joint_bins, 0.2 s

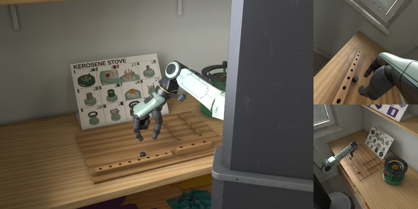R joints -48 5 95 34 -86 -67, 290 406 94, 1 -1 -100, -45 89 -1, 17, tips 20 31 149, 20 81 150, 8 52 89, -14 48 80. Torso joints 830. Base. Camera -787 89 721, 88 23 -41, 24 -97 -2

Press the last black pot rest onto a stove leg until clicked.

120 131 112 130 134 117 37 128 128 128 128 128 128 128 128 128 128 128 128 128 128 128 128
